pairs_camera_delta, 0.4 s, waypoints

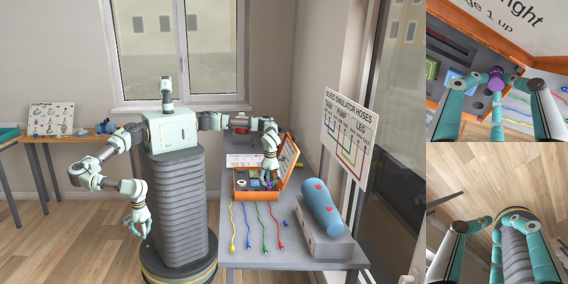R -321 420 1302, 3 94 35, -46 -30 84, 21, tips 0 -18 147, 16 9 147, -16 10 147. L 294 212 1497, 3 93 36, 84 17 -51, 28, tips 0 21 147, 19 -13 146, -19 -11 147. Base. Camera 828, -3 -93 -35

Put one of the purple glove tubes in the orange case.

R: position x=+0 y=+0 z=+0 rotation rx=+0.0 ry=+0.0 rz=+0.0 grip=+1 thumb thumb_x=+0 thumb_y=+0 thumb_z=+0 index index_x=+0 index_y=+0 index_z=+0 middle middle_x=+0 middle_y=+0 middle_z=+0 | L: position x=+1 y=+12 z=+5 grip=-15 thumb thumb_x=+0 thumb_y=-6 thumb_z=-2 index index_x=-7 index_y=+6 index_z=-3 middle middle_x=+5 middle_y=+2 middle_z=-2 | base forward=+0 left=+0 turn_left=+0.0
